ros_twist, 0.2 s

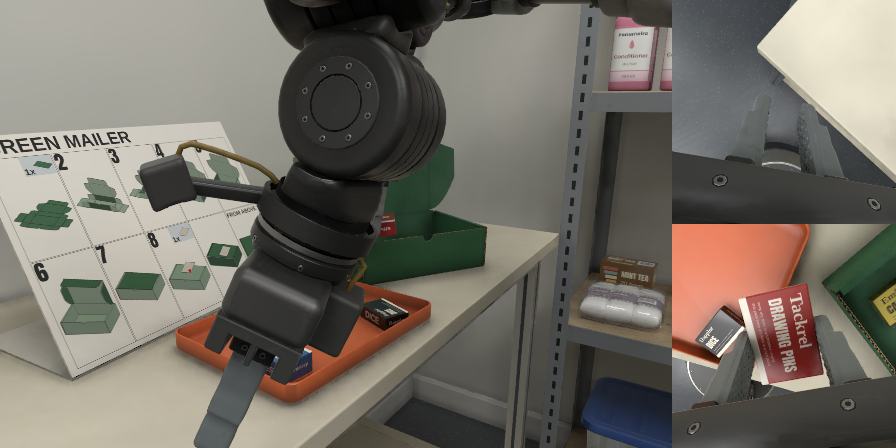R 497 -266 126, 13 0 -99, 23 -97 3, 49. L 481 227 111, 42 8 -91, 19 -98 0, 24. Base. Camera 326 493 308, 28 -93 -23, -96 -29 -1

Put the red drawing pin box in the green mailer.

right_twist: {linear: {x: 0.031, y: -0.267, z: 0.001}, angular: {x: -0.07, y: -0.18, z: -1.74}}
right_gripper: {position: 0.041}
left_twist: {linear: {x: 0.000, y: 0.000, z: 0.000}, angular: {x: 0.00, y: 0.00, z: 0.00}}
left_gripper: {position: 0.024}
cmd_vel: {linear: {x: 0.000, y: 0.000}, angular: {z: 0.00}}
